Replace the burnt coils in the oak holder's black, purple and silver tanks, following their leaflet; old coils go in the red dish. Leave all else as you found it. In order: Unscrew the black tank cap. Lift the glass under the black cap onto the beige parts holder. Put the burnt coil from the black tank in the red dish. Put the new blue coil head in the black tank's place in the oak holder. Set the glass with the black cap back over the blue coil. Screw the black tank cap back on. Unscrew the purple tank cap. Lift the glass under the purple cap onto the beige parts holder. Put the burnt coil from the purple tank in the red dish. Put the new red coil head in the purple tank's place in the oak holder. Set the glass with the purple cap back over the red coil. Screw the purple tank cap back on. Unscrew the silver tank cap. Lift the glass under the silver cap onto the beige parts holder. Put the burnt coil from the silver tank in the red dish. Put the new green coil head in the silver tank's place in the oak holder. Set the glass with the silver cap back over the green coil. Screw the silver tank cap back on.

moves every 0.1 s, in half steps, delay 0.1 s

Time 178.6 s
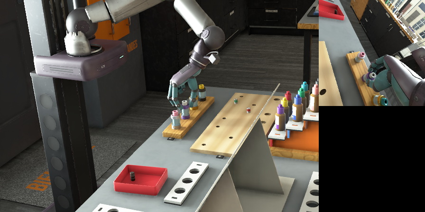C523 R509668651501600499403501474020t516528624i524563624m506564625r490543556l478542551e504586738

hold
R497500503
hold
R497500503498504499500t497513496i499496499m500493497
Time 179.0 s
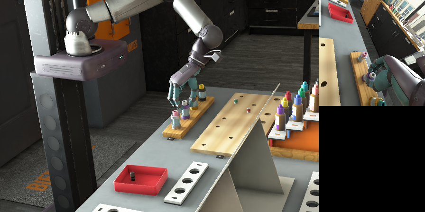C523 R509668651501600499406501465020t516528624i524563624m506564625r490543556l478542551e504588743

R497500501498512499500t499503500i500499500m500498500
R497500501500530500500t500499500i500501500m500501500
R498502499500568500500t500497500i500503500m500504500
R499502497501604498500t499494500i500507500m500508500r500500501l500500501
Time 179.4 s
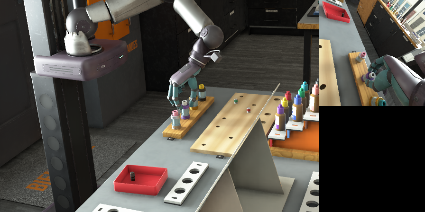C523 R508667652501600499404500474024t517526624i524565624m506566626r490543556l478542551e504588742

R500502496500630500500t499492500i500511501m500509500r500500503l500499504
R500500496500640500500t499494500i500508501r500499503l500499503
R499498497500644500500r500498506l501498505
R499498497501646498500m501501500r500499504l500500503e482458369
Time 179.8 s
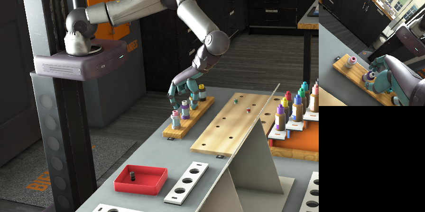C523 R509668651500600498408501539041t515518624i524575625m506575625r490542559l478541554e507592726

R499498497501646498500r500500504l500500502e465426373
R499496497501646498500r500500502l500500502
R498496499501646498500t500501500r500500502
R500496500501646498500r500500502
